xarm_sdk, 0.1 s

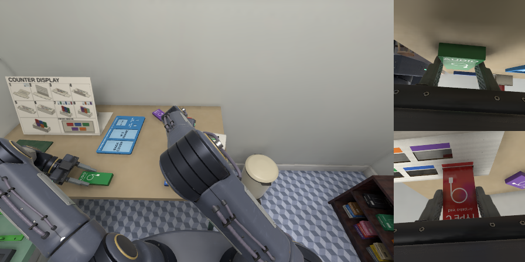R 596 73 911, 61 -10 -79, 16 99 0, 52. L 366 477 819, -3 -79 -61, 100 -4 0, 52. Base. Head 2 47. Camera 52 5 1467, 68 2 -73, 3 -100 0
right.set_servo_cartesian([596.3, 73.3, 911.4, -179.8, 38.0, 170.8])
right.set_gripper_position(403)
left.set_servo_cartesian([366.2, 476.6, 818.6, -179.7, 52.1, 88.2])
left.set_gripper_position(403)
base.move(0.0, 0.0, 0.0)
head.move(1.7, 47.1)

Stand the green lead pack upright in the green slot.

right.set_servo_cartesian([596.3, 73.2, 905.6, -179.8, 38.0, 170.8])
right.set_gripper_position(359)
left.set_servo_cartesian([366.1, 476.6, 818.6, -179.8, 52.1, 88.1])
left.set_gripper_position(358)
